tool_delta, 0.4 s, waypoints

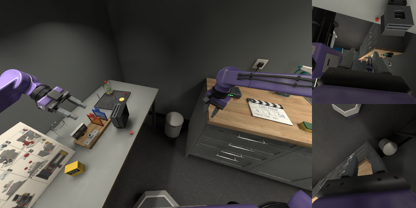R 283 424 359, 1 100 -1, -68 1 74, 37. L -349 358 309, 73 68 -9, 18 -7 98, 53. Base. Camera 1535, 0 71 71, 100 0 0

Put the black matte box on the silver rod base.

R499500501500500500500 L505587558518540574541 B500500500
